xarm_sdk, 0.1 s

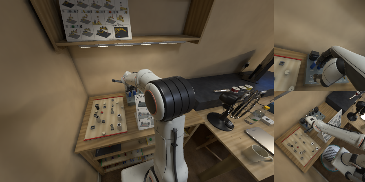R 723 20 999, 14 7 -99, 89 -44 10, 36, tips 21 37 177, 34 95 178, 9 95 178, -14 57 94, -30 55 85. Base. Camera 25 133 1545, 77 -21 -61, -27 -96 0
arm.set_servo_cartesian([722.8, 20.5, 999.3, 174.2, -7.0, 64.5])
arm.set_gripper_position(227)
arm.move_thumb(21.2, 37.5, 176.8)
arm.move_index(33.8, 95.4, 178.5)
arm.move_middle(8.7, 95.0, 178.0)
arm.move_ring(-14.1, 57.1, 93.9)
arm.move_little(-30.5, 55.3, 84.8)
base.move(0.0, 0.0, 0.0)

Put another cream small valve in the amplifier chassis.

arm.set_servo_cartesian([697.1, 57.0, 996.3, 174.8, -7.4, 71.4])
arm.move_thumb(21.4, 37.4, 176.8)
arm.move_little(-30.3, 55.3, 85.0)
base.move(-0.1, 0.1, 0.0)
